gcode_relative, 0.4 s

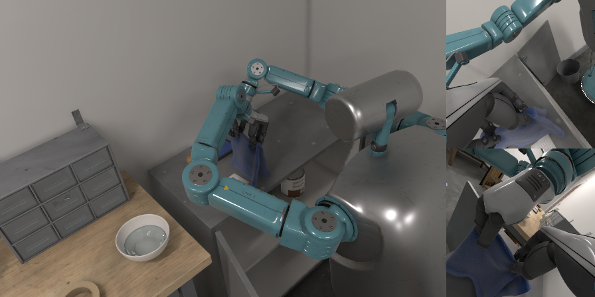R 622 74 971, 1 14 -99, -11 98 14, 3, tips 16 32 125, 22 50 126, 5 50 126. L 532 64 971, -2 15 -99, -10 98 15, 2, tips 14 -33 125, 21 -51 126, 2 -51 124. Camera -230 709 1735, 66 -44 -61, -63 -77 -12

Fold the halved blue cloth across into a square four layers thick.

T1 G91 G1 X0.0 Y0.0 Z0.0 A0.0 B0.0 C0.0 S0.0
T2 G91 G1 X0.0 Y0.0 Z0.0 A0.0 B0.0 C0.0 S0.0
